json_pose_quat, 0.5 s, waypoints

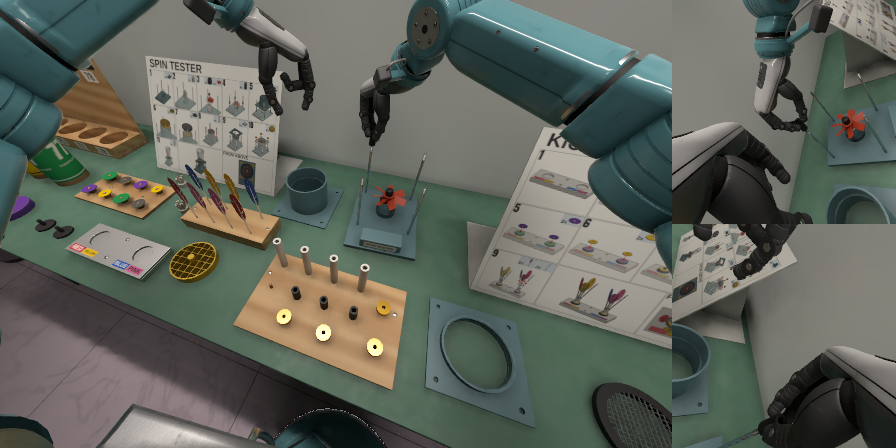R 689 34 188, 3 -1 -100, 79 61 1, 6, tips 15 34 124, 21 55 125, 4 55 125. L 634 190 253, 0 0 -100, -59 81 0, 22, tips 15 -21 125, 15 -73 126, 7 -44 74. Base. Head 12 49. Camera 212 16 427, 64 13 -76, 21 -98 0
{"right": {"position": [0.689, 0.034, 0.188], "rotation": [0.015, 0.442, 0.897, -0.001], "gripper": 0.006, "thumb": [0.015, 0.034, 0.124], "index": [0.021, 0.055, 0.125], "middle": [0.004, 0.055, 0.125]}, "left": {"position": [0.634, 0.190, 0.253], "rotation": [0.002, -0.312, 0.950, 0.002], "gripper": 0.022, "thumb": [0.015, -0.021, 0.125], "index": [0.015, -0.073, 0.126], "middle": [0.007, -0.044, 0.074]}, "base": [0.000, 0.000, 0.000], "head": [0.206, 0.858]}

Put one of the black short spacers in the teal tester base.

{"right": {"position": [0.689, 0.034, 0.178], "rotation": [0.018, 0.442, 0.897, 0.000], "gripper": 0.000, "thumb": [0.015, 0.041, 0.122], "index": [0.021, 0.051, 0.123], "middle": [0.005, 0.051, 0.123]}, "left": {"index": [0.015, -0.073, 0.125]}}
